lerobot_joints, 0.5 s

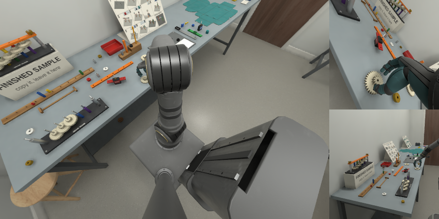R joints -2 3 -41 123 49 45 -91, 404 -150 42, 0 0 -100, 94 33 0, 37, tips 13 15 104, 20 64 105, 5 64 105. Torso joints 420. Base. Camera -18 113 551, 31 -32 -90, -72 -69 0
{"j1.pos": -2.1, "j2.pos": 2.9, "j3.pos": -41.1, "j4.pos": 122.8, "j5.pos": 49.4, "j6.pos": 45.0, "j7.pos": -91.1, "grip.pos": 46, "thumb_x.pos": 13.0, "thumb_y.pos": 14.8, "thumb_z.pos": 104.3, "index_x.pos": 20.0, "index_y.pos": 63.8, "index_z.pos": 105.5, "middle_x.pos": 5.4, "middle_y.pos": 64.3, "middle_z.pos": 105.4, "t1.pos": 419.6, "forward.pos": 0.0, "left.pos": 0.0, "turn_left.pos": 0.0}

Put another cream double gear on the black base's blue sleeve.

{"j1.pos": -1.1, "j2.pos": 6.2, "j3.pos": -40.7, "j4.pos": 124.0, "j5.pos": 55.0, "j6.pos": 43.4, "j7.pos": -96.1, "grip.pos": 46, "thumb_x.pos": 12.9, "thumb_y.pos": 14.9, "thumb_z.pos": 104.3, "index_x.pos": 20.8, "index_y.pos": 64.3, "index_z.pos": 105.4, "middle_x.pos": 5.7, "middle_y.pos": 64.6, "middle_z.pos": 105.4, "t1.pos": 419.6, "forward.pos": -0.2, "left.pos": 0.1, "turn_left.pos": 0.0}
